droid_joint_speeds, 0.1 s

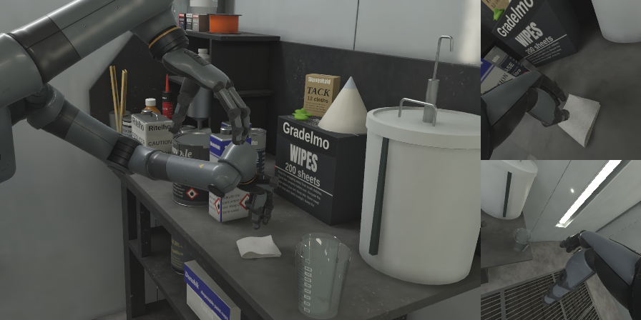R joints 95 37 -52 78 -117 96 -126, 595 37 401, 0 0 -100, 100 0 0, 96, tips 17 -13 122, 29 106 123, 6 107 125, -18 107 121. L joints 31 43 -28 86 14 -105 99, 608 410 78, -1 0 -100, -17 -99 0, 18, tips 17 -30 124, 25 -64 125, 6 -64 125, -13 -40 67. Torso joints 827. Camera 857 -715 598, -25 92 -30, 96 27 3

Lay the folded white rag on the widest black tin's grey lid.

[0.00, 0.01, 0.00, 0.01, 0.00, 0.00, 0.00, 0.00, 0.000, 0.000, 0.000, 0.000, 0.000, 0.000, 0.000, 0.000, 0.000, 0.000, 0.000, 0.000, 0.00, 0.00, 0.00, 0.01, 0.00, -0.01, 0.00, 0.81, 0.000, 0.000, 0.000, 0.000, 0.000, 0.000, 0.000, 0.000, 0.000, 0.000, 0.000, 0.000, 0.000]
